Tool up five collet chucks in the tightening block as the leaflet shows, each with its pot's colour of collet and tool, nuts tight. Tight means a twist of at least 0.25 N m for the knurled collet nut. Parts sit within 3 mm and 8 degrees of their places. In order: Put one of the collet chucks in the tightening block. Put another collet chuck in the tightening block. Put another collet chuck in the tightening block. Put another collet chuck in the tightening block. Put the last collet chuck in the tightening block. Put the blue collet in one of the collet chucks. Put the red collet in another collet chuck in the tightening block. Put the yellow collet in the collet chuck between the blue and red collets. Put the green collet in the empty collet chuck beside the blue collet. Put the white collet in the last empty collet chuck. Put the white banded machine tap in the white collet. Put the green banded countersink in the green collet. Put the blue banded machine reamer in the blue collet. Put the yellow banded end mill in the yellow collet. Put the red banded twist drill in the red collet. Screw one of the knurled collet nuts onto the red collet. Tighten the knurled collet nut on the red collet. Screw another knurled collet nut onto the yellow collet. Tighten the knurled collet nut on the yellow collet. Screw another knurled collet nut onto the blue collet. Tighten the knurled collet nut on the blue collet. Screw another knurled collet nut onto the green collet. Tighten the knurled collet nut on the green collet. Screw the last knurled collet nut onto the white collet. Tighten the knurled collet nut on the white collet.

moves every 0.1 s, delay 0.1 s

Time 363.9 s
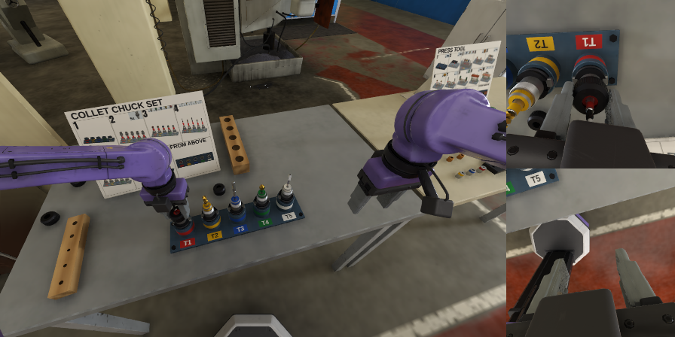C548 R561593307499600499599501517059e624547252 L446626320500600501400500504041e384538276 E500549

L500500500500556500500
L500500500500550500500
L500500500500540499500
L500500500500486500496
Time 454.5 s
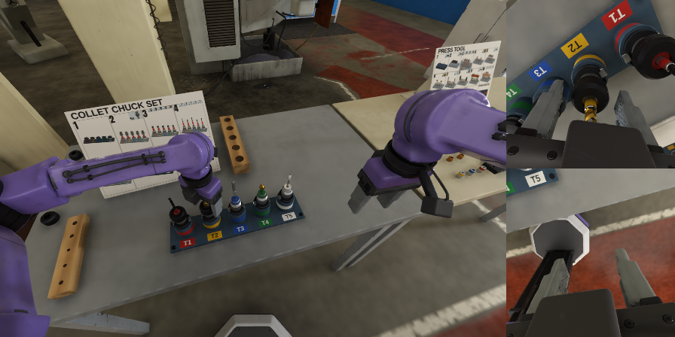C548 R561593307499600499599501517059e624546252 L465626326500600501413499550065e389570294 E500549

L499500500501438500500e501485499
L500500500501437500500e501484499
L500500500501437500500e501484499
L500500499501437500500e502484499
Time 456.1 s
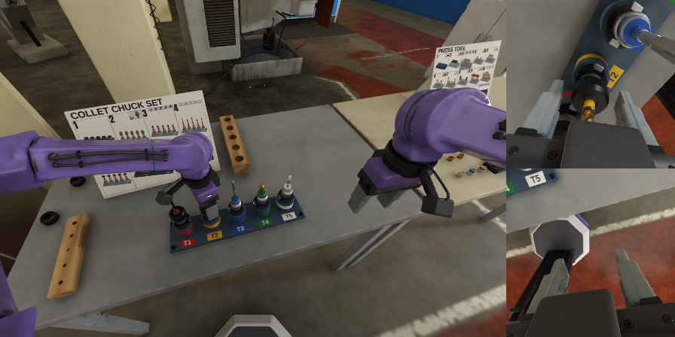C548 R561592307499600499599501517059e624546252 L466625326497600500562502422065e393550292 E500549

L500500500500471500500
hold
hold
hold
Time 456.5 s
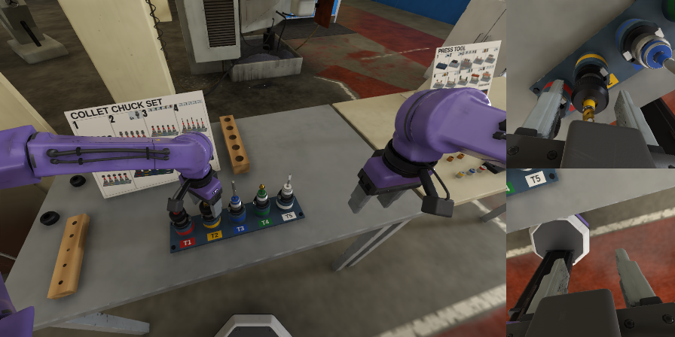C548 R561592307499600499599501517059e624546252 L466626327497600499583502445065e394546291 E500549

hold
hold
L500499500500500500496
hold
L500500500500500500496
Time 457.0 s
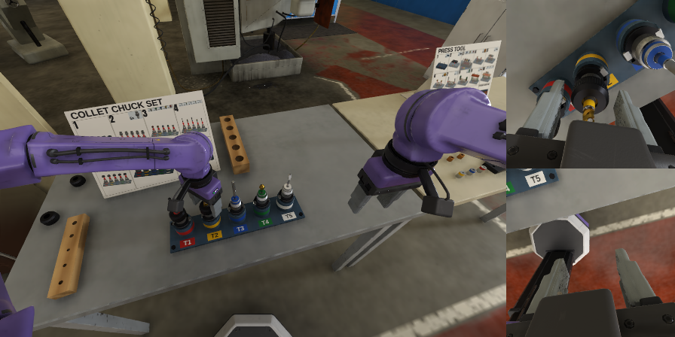C548 R561592307499600499599501517059e624546252 L466625326497600499584502446061e395546291 E500549

L500500500500500500496
L500500500500500500496
L500500500500500500496
L500500500500500500496
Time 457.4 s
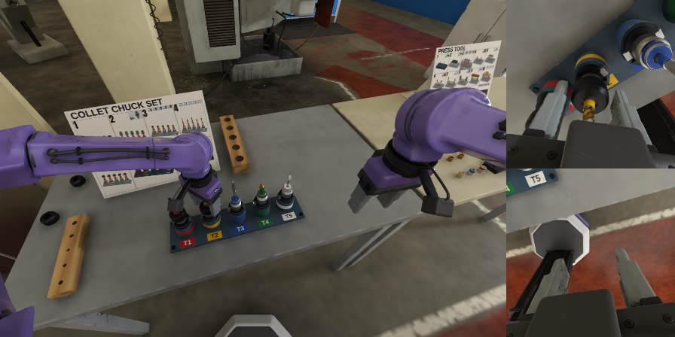C548 R561592307499600499599501517059e624546252 L466625327497600499584502446053e395546291 E500549

L500500500500500500496
L500500500500500500496
L500500500500500500496
L500500499500500500496
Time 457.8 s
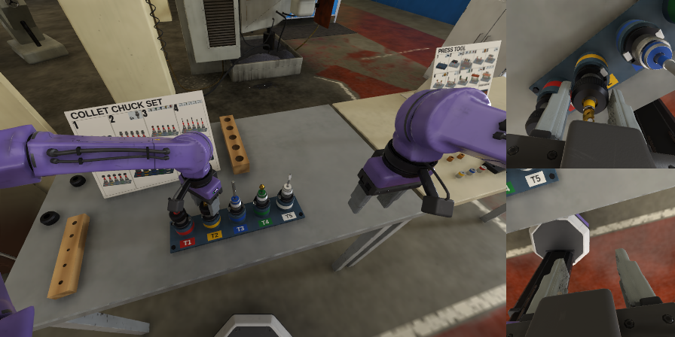C548 R561592307499600499599501517059e624546252 L466625327497600499584502446047e395546291 E500549

L500500499500500500496
hold
L500500499500500500496
hold
hold
hold
L500500500
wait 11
L500500500500503500500
L500500500500509500500
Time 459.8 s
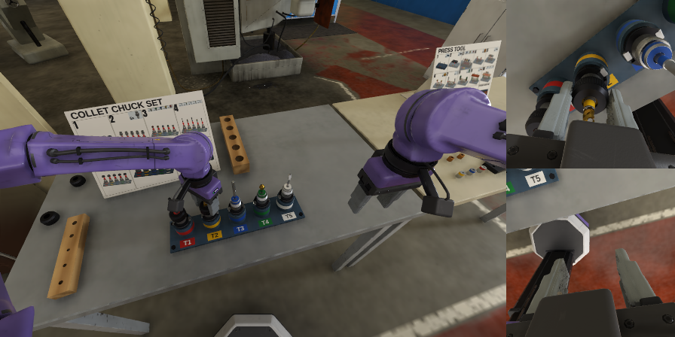C548 R561592307499600499599501517059e624546252 L466625327497600499584502446044e395546291 E500549

L500500500500516500500
L500500500500520500500
L500500500500521500500
L500500500500522500500
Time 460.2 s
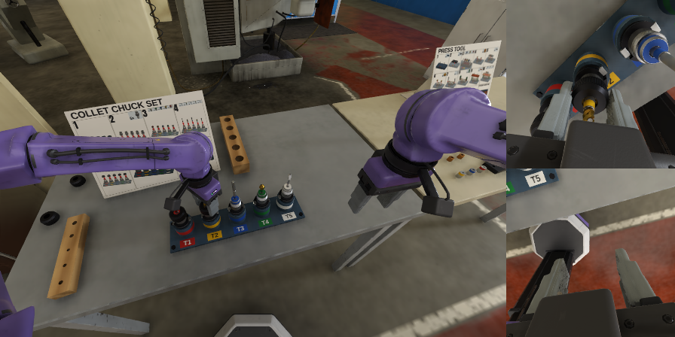C548 R561592307499600499599501517059e624546252 L466625327497600499577502436044e394547291 E500549

L499500500499522500500
L499500500499522500500
L499500500499521500500
L500500500499521500500
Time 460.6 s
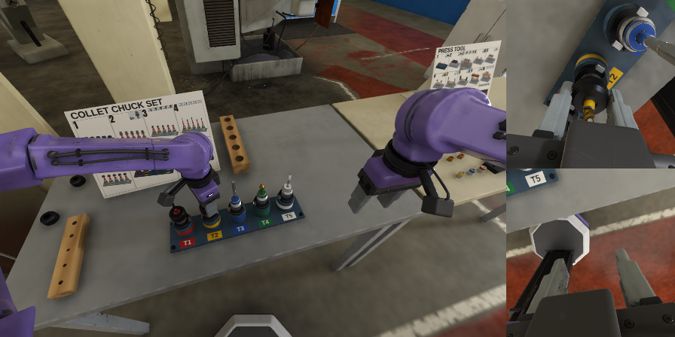C548 R561592307499600499599501517059e624546252 L466625326496600500559502420044e394548292 E500549

L500500500500521500500
L500500500500522500500
L500500500500522500500
L500500500499522500500
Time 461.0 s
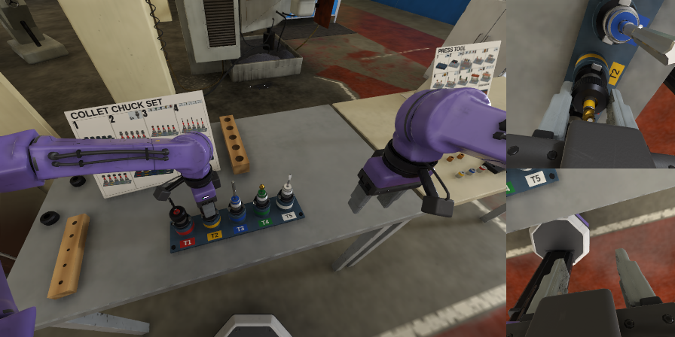C548 R561592307499600499599501517059e624546252 L467625326496600500540502408044e393549292 E500549

L500500500499522500500
L500500500499522500500
L500500500499521500500
L499500500499521500500
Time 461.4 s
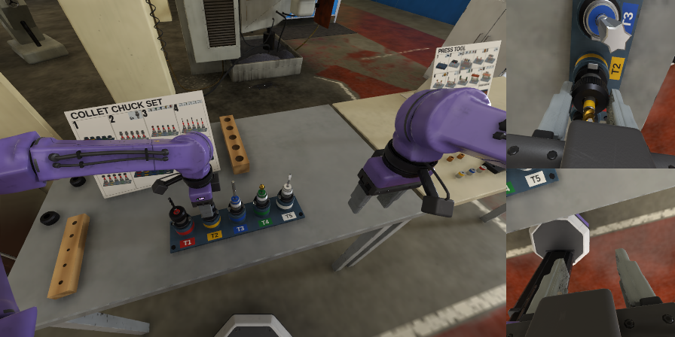C548 R561592307499600499599501517059e624546252 L467625326496600501520501402044e393551292 E500549

L499500500499518500500
hold
hold
L500500500500502500500
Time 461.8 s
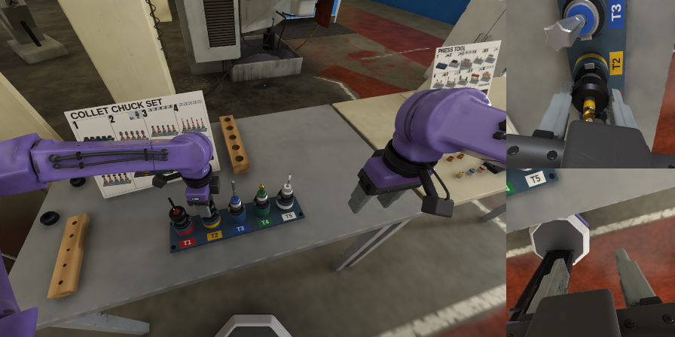C548 R561592307499600499599501517059e624546252 L466625326497600501497501400044e392552292 E500549

hold
hold
hold
L500500500499509500500
L500500500499524500500
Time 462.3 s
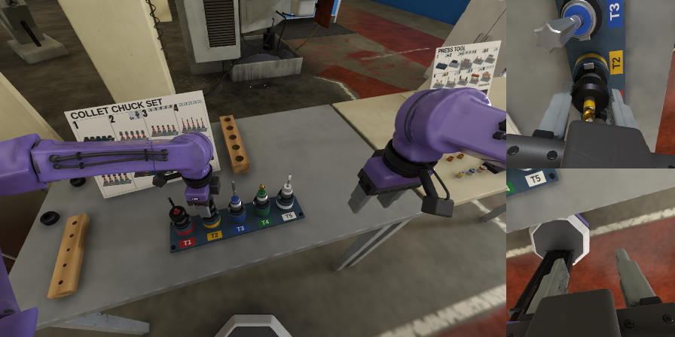C548 R561592307499600499599501517059e624546252 L467625326497600501495501400044e392552292 E500549

L499500500499539500500
L499500500499549500500
L499500500499553500500
L499500499499554500500
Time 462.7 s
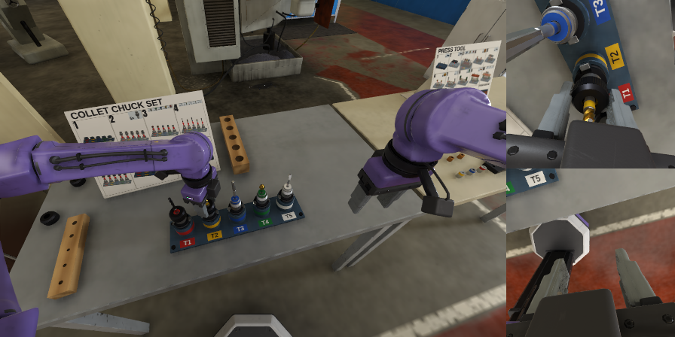C548 R561592307499600499599501517059e624546252 L466625326497600502464500407044e391554292 E500549

L500500499499554500500
L500500500499554501500
L500500500499554501500
L500500500499555501500
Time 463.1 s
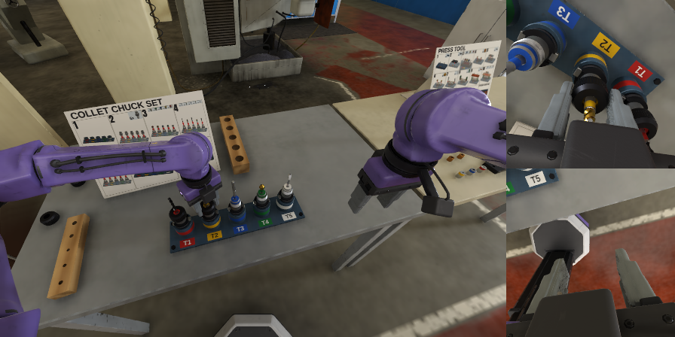C548 R561592307499600499599501517059e624546252 L466625325498600502419500441044e391557292 E500549

L500500500499555500500
L500500500499555500500
L499501500499554500496
L500501499499555501500
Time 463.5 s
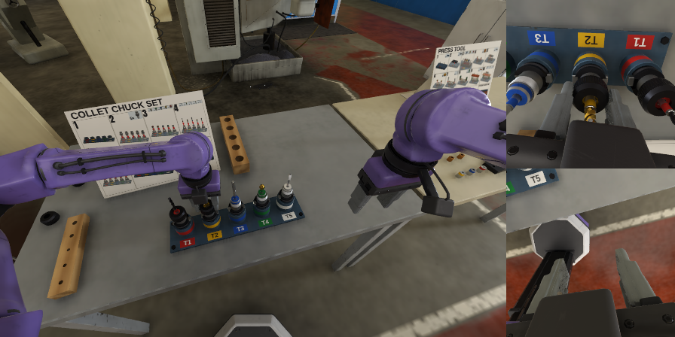C548 R561592307499600499599501517059e624546252 L466625326499600502400499495042e390560293 E500549

L500501499499555501500
L500500500499550501496
L500500500499539500500
L500500500499529500500
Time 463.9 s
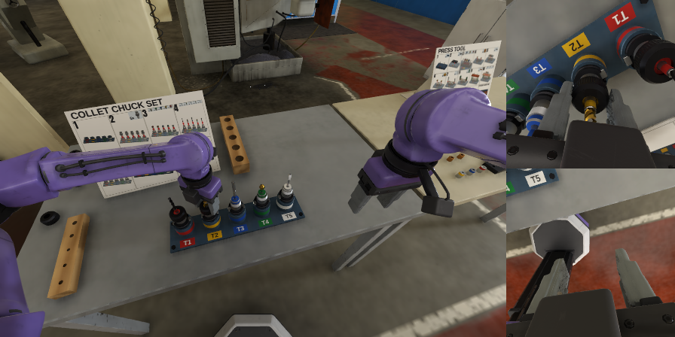C548 R561592307499600499599501517059e624546252 L465625326500600502413499550044e390563293 E500549

L500500500500522500496
L500500500500519500506
L500500500500518500506
L500500500500519500500
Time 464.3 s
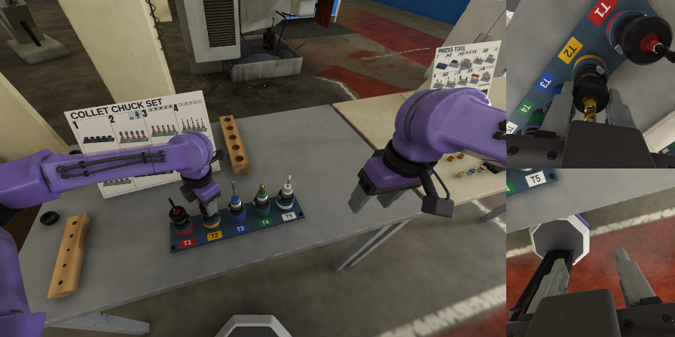C548 R561592307499600499599501517059e624546252 L465625326500600501431499572041e390564293 E500549

L500500500500520501506
L500500500500496500500
hold
hold
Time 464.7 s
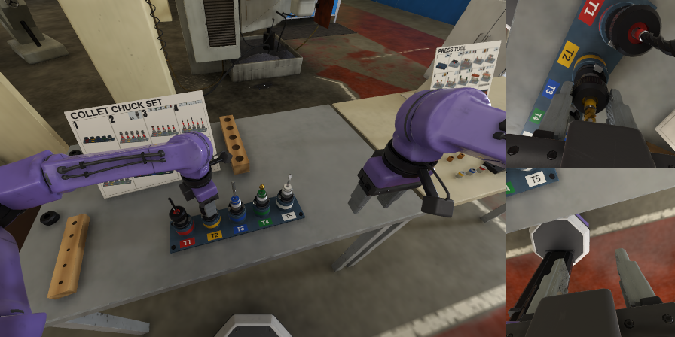C548 R561592307499600499599501517059e624546252 L465625326501600501443500582043e389565293 E500549

hold
hold
L500500500500501500524
hold
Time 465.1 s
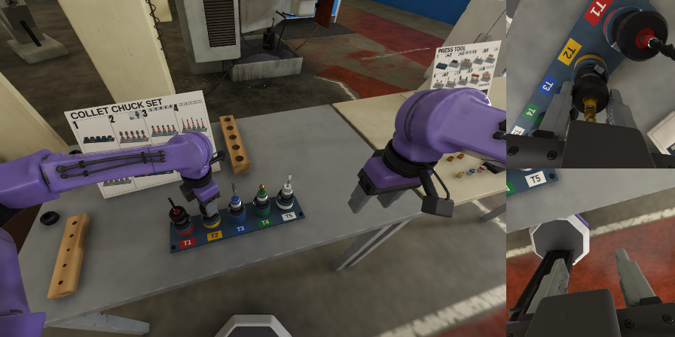C548 R561592307499600499599501517059e624546252 L465625326501600501435500576043e389564293 E500549

hold
hold
hold
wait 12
L500500500500494500500
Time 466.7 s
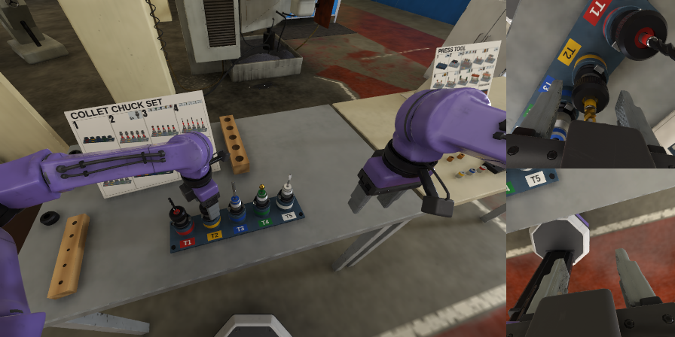C548 R561592307499600499599501517059e624546252 L465626326501600501436500577067e389564293 E500549

L500500500500482500500
L500500500500470500500
L500500500501461500500
L500499500501458500500
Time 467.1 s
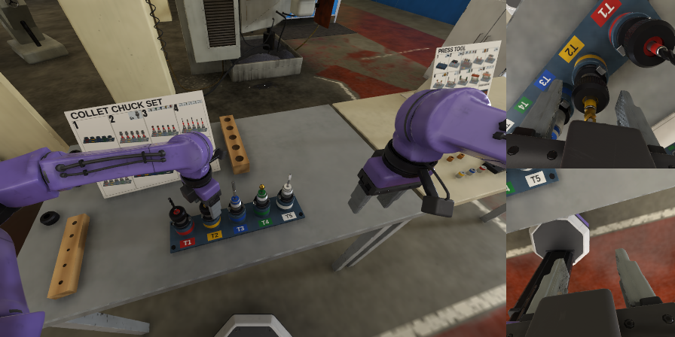C548 R561592307499600499599501517059e624546252 L465626326501600501422500563067e390562293 E500549

L500500499501457500500
L500499500501457500500
L500500500501457500500
L500500500500457500500
